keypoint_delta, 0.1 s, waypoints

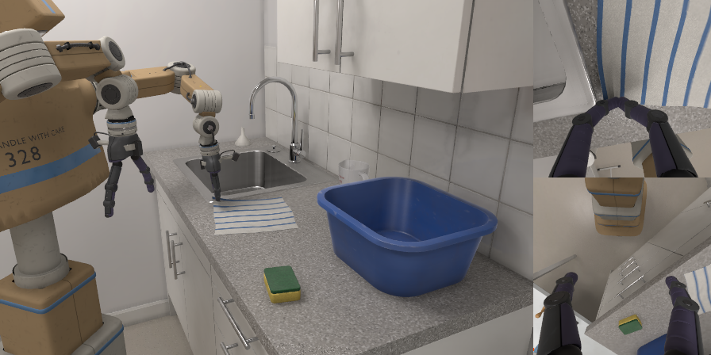R -307 370 910, 0 100 0, 35 0 93, 126, tips 0 -74 146, 0 74 147. L -164 529 1300, 10 100 2, 24 0 -97, 0, tips 0 0 145, 0 -9 147. Camera 567, 0 34 94, 100 1 0

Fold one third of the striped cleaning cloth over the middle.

R500500500500501500501500500 L502491493500500500500500500t500474483i500540472
